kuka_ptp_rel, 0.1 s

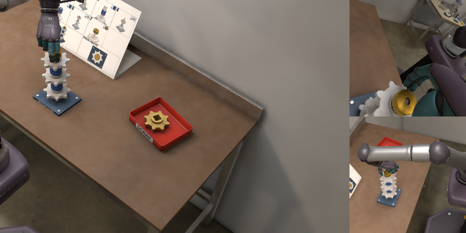R joints -47 49 -47 66 12 108 143, 506 137 237, 0 0 -100, -76 -64 0, 55, tips 14 11 124, 24 81 125, 6 81 125, -10 40 61, -22 40 55. Torso joints 692. Camera -409 -765 1320, 63 28 -73, 54 -83 15

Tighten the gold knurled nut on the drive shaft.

PTP_REL {A1 -2.25, A2 -1.89, A3 0.61, A4 2.75, A5 -4.52, A6 -4.34, A7 -6.27}
GRIP(54.7)
